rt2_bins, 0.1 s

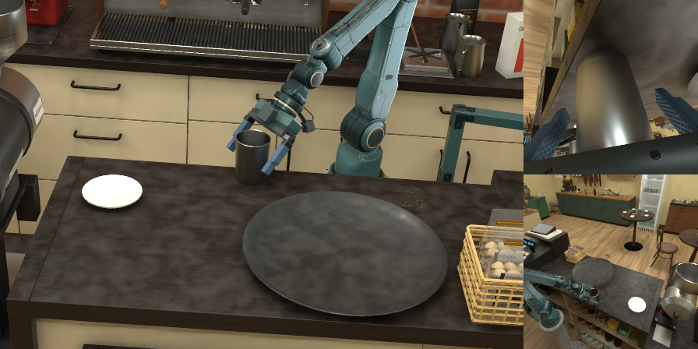R 225 -267 55, 46 -52 -72, 75 66 0, 110. Camera 1856 -259 1019, -85 1 -53, -3 100 6

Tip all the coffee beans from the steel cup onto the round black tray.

0 128 128 128 128 128 128 93
